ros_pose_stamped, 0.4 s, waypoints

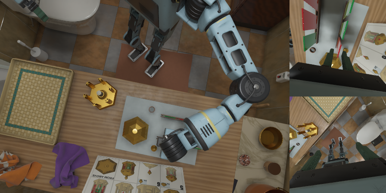R 414 -123 429, 0 0 -100, 0 -100 0, 110. L 433 513 149, 0 0 -100, 85 53 0, 26. Base. Camera 431 386 1028, -9 -8 -99, -68 73 0
right_pose: {position: {x: 0.4137, y: -0.1228, z: 0.4291}, orientation: {x: -1.000, y: 0.000, z: -0.001, w: 0.000}}
right_gripper: {position: 0.1100}
left_pose: {position: {x: 0.4335, y: 0.5132, z: 0.1491}, orientation: {x: 0.487, y: 0.874, z: 0.001, w: 0.002}}
left_gripper: {position: 0.0258}
base: {forward: 0.0000, left: 0.0000, turn_left: 0.000}

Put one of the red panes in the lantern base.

right_pose: {position: {x: 0.4141, y: -0.1226, z: 0.4287}, orientation: {x: -1.000, y: 0.000, z: -0.001, w: 0.000}}
left_pose: {position: {x: 0.4344, y: 0.5142, z: 0.1017}, orientation: {x: 0.485, y: 0.874, z: 0.002, w: 0.002}}
base: {forward: 0.0000, left: 0.0001, turn_left: 0.000}
